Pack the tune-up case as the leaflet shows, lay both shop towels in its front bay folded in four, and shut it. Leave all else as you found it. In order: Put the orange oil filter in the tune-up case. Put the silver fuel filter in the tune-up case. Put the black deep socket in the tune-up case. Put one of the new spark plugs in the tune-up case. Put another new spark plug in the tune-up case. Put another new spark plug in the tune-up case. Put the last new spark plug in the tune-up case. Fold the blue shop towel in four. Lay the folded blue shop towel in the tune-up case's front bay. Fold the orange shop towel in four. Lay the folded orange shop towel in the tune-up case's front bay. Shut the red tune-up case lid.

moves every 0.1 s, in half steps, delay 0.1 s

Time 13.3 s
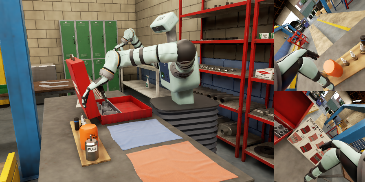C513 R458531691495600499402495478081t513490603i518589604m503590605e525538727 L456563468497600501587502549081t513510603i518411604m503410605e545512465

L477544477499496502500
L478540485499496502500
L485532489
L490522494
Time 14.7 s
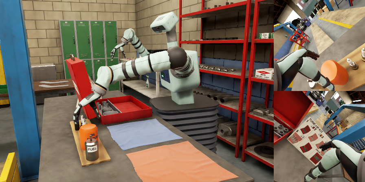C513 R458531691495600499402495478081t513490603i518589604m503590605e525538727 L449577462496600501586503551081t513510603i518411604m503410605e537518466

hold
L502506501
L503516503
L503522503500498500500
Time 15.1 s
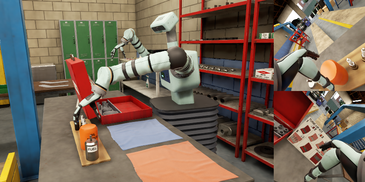C513 R458531691495600499402495478081t513490603i518589604m503590605e525538727 L449578462496600501586503551081t513510603i518411604m503410605e537518466

L501526503e490504502
L502526501
L504526502
L504526502
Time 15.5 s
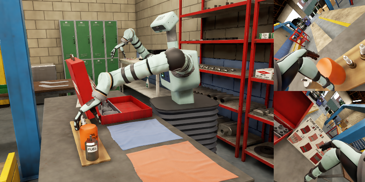C513 R458531691495600499402495478081t513490603i518589604m503590605e525537727 L449584463496600501585503552081t513510603i518411604m503410605e535519466

L500524500
L501522498
L502518501
hold
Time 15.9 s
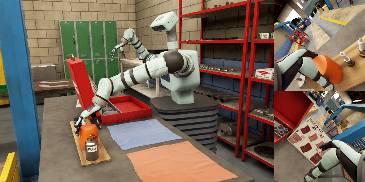C513 R458531691495600499402495478081t513490603i518589604m503590605e525538727 L449590462496600501585503552081t513510603i518411604m503410605e534522466

L504500500
L503498499
hold
Lt500498501m500503500
Lt500495501m500505500
Lm500505500
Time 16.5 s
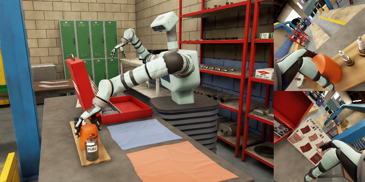C513 R458531691495600499402495478081t513490603i518589604m503590605e525538727 L449591462496600501585503552081t513509604i518410604m503412605e534522466

Lt500494500m500505500
Lt500494500m500505500
Lt500494500m500505500
Lt500499500m500505500
Lt500489501i500507502m500503500
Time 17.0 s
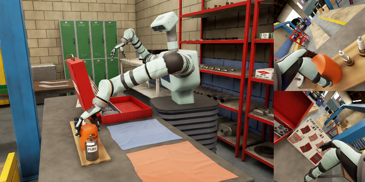C513 R458531691495600499402495478081t513490603i518589604m503590605e525538727 L449591462496600501585503552075t513502604i518410604m503418605e534522466

Lt501477500i499515503m500507500
Lt501467498i499520504m500510500
L502492501t502468498i499516503m500511500
L502486501t502467496i499517503m500514499
L502482501m501513499
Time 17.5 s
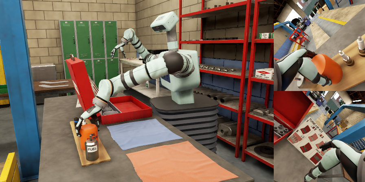C513 R458531691495600499402495478081t513490603i518589604m503590605e525538727 L449591463496600501585503552070t512500605i518415605m503419605e534522466

L502480501
L502480501
L502480501
L502486501
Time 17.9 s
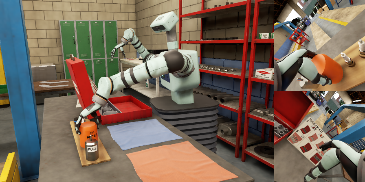C513 R458531691495600499402495478081t513490603i518589604m503590605e525538727 L449588462496600501585503552070t513499604i518414605m503420605e535521466

hold
hold
L509488504
L516480509500502500500
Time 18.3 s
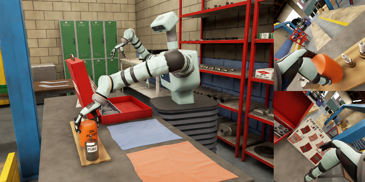C513 R458531691495600499402495478081t513490603i518589604m503590605e525538727 L449587462496600501585503552070t513499604i518414605m503420605e535521466

L524468514
L530462521500502500500
L536460528500504500500
L541462536500506500500
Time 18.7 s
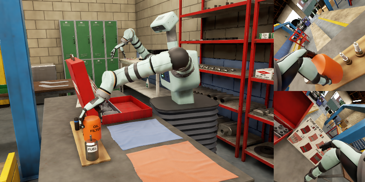C513 R458531691495600499402495478081t513490603i518589604m503590605e525538727 L454581465496600501586503551070t513499604i518414605m503420605e540518465

L545468549502506501500
L545472560503508499500
L541478569501510498500
L536482575500510500500
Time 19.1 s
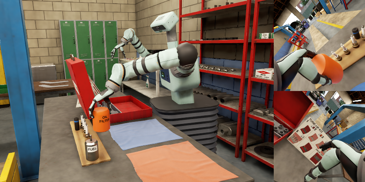C513 R458531691495600499402495478081t513490603i518589604m503590605e525537727 L463575475496600501588503547070t513499604i518414605m503420605e548514464

L531482578500508500500
L526484578501508498500
L519488579501510498500e473492508
L513490583501512498500e463490511
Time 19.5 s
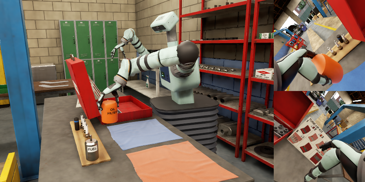C513 R458531691495600499402495478081t513490603i518589604m503590605e525537727 L469572492496600501591503540069t513499604i518414605m503420605e547513464

L505492582503512499500
L500492578502512501500
L495494574500512500500
L491496574500512500500
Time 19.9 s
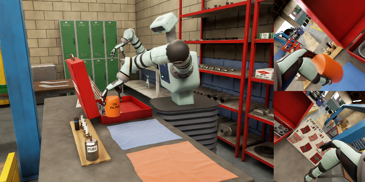C513 R458531691495600499402495478081t513490603i518589604m503590605e525538727 L470571509496600502595503532069t513499604i518414605m503420605e538512467

L487496573500512500500
L488498571502512501500
L486498570502512501500
L484498569500512500500
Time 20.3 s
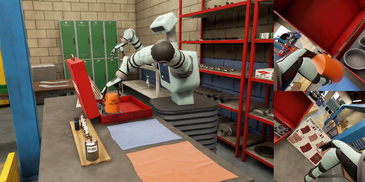C513 R458531691495600499402495478081t513490603i518589604m503590605e525538727 L467571526497600502597503523069t513499604i518414605m503420605e524511473

L484500569500512500500
L486500566502510501500
L487502557502510501500
L490504546502508501500
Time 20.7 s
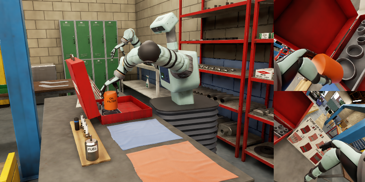C513 R458531691495600499402495478081t513490603i518589604m503590605e525538727 L462572541497600502599503515069t513499604i518414605m503420605e511512482

L496512524502504501500
L501520507
L501522498
L501518498t500468497i499517503m502512500
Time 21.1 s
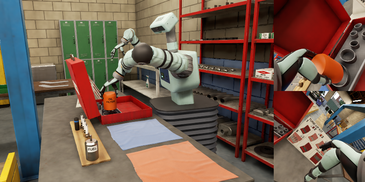C513 R458531692495600499402495478081t513490603i518589604m503590605e525538727 L460576548497600503599502511069t513499604i518414605m503420605e505514487

L503508499
hold
hold
hold
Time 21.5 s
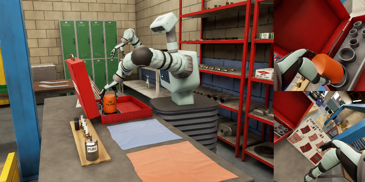C513 R458531692495600499402495478081t513490603i518589604m503590605e525538727 L460579548497600503599503511069t512499604i518415605m504420606e505516487

L503496497
Lt503468496
L503496497
L503496497
L503496497
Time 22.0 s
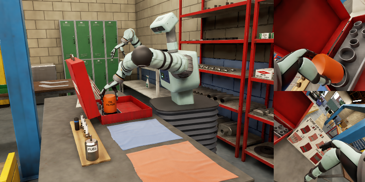C513 R458531691495600499402495478081t513490603i518589604m503590605e525538727 L460579547497600503599503511069t512499604i518415605m504420606e505516486

hold
hold
L503500499494500500500
L503504499489500500500
L503506499492500499500
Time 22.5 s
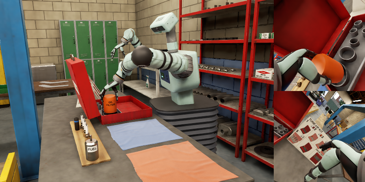C513 R458531691495600499402495478081t513490603i518589604m503590605e525538727 L460580547497600501599503511069t512499604i518414605m504420606e504516487

L504508500t503468496i497516502
L504512500
L503514497
L503514497
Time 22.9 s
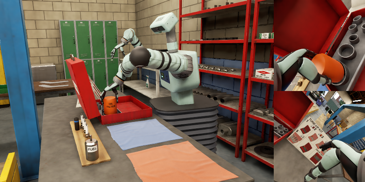C513 R458531692495600499402495478081t513490603i518589604m503590605e525538727 L461582547498600497599502511068t514498604i517416605m504420606e503517489

L503514499
L502514501
L502512501
L503514499
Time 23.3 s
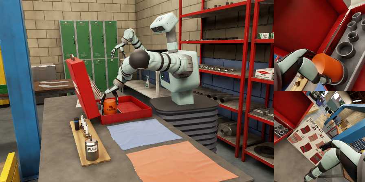C513 R458531691495600499402495478081t513490603i518589604m503590605e525538727 L461587547498600497599502511068t514498604i517416605m504420606e502520489

L503514499
L503512499t500468496i499514503m501513499
L503512499
L503506499
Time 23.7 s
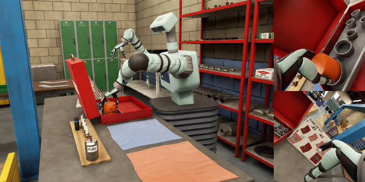C513 R458531691495600499402495478081t513490603i518589604m503590605e525538727 L461590547498600497599502511068t514498604i517415605m503420606e501523489

L503504497
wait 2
L503502497t500484500i500508502m501507500
L503498497t500499500i500500501m500500501
Lt500501500i500499500m500499500
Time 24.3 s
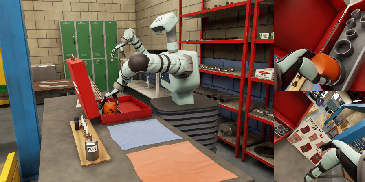C513 R458531692495600499402495478081t513490603i518589604m503590605e525538727 L461591547498600497599502511070t513498604i517413605m503420606e501524489

L503496497t500501500i499499500m500498500
Lt500501500i499500500m500498500
L503492497t500502500m500497500
L503486499t500509499m500493500
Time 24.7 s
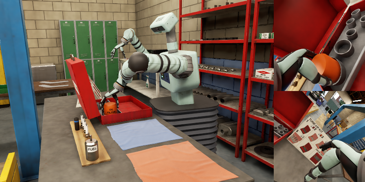C513 R458531691495600499402495478081t513490603i518589604m503590605e525538727 L460591547498600497599502511075t513501604i517411604m503417606e501523489

L503478499t500511498i501500500
L503470499t499508499e506474502
L503462499t499503499e506472502
L504460500e506474500
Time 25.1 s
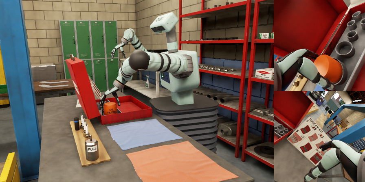C513 R458531691495600499402495478081t513490603i518589604m503590605e525538727 L460586547498600497599502511081t513511603i518411604m503411606e502520489

L503462499t500498501
L501464498
L503478497
hold
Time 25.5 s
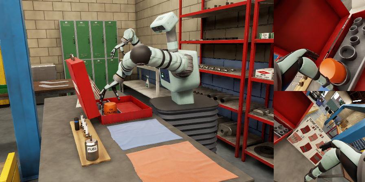C513 R458531692495600499402495478081t513490603i518589604m503590605e525538727 L461579547498600497599502511081t512511603i518412605m503411606e504514489

hold
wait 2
L503496499
L502496501
hold
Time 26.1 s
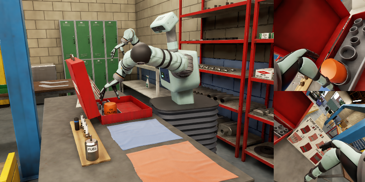C513 R458531692495600499402495478081t513490603i518589604m503590605e525538727 L461577547498600497599502511081t513510603i518412605m503411606e504514489

hold
hold
L505494489t500494501i500505501m501505499
L509488478502496501500
L512482466504494502500i500504500
